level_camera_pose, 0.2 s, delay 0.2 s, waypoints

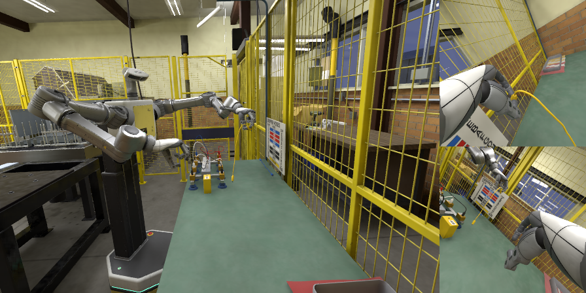R -158 256 859, 43 88 21, 79 -48 39, 12, tips 16 30 123, 18 71 124, 7 47 81, -11 43 72. L 154 178 1198, 16 89 -43, -62 43 66, 2, tips 18 -38 122, 19 -62 123, 7 -48 67, -11 -47 60. Base. Camera 1369, -1 22 98, 100 4 0
R461564465543588521579452539012t500500500i500500500m500500500r500500500 L539545550516589457438543566002t500500500i500500500m500500500r500500500 B500500500

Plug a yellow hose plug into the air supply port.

R461564465543588522579452539013 L534545525510590457435539565000t501487495i502512494 B500501499
